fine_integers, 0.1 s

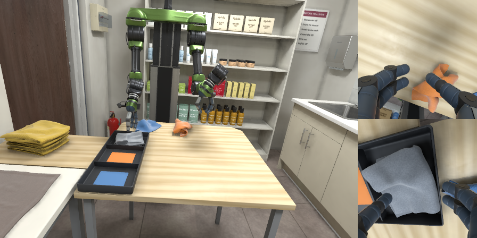R 662 -142 75, 21 -1 -98, -97 10 -21, 78, tips 0 -48 146, 12 47 147, -12 47 147. L 585 262 173, 0 0 -100, 34 -94 -1, 25, tips 0 21 145, 12 -20 147, -12 -20 147. Base. Camera 1749 75 534, -94 4 -34, 1 100 8
66230,-14200,7475,-19994,22154,-2188,7804,0,-4835,14576,1152,4683,14686,-1152,4674,14682,58528,26191,17252,-30893,-5424,21,2474,0,2146,14525,1151,-2041,14655,-1152,-2035,14681,0,0,0

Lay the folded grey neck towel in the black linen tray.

67476,-13764,7376,-18365,24128,-1558,9183,0,-5512,14550,1152,5439,14648,-1152,5354,14647,58548,26227,17233,-30903,-5425,24,2476,0,2190,14512,1151,-2009,14645,-1152,-2021,14683,-5,12,-1
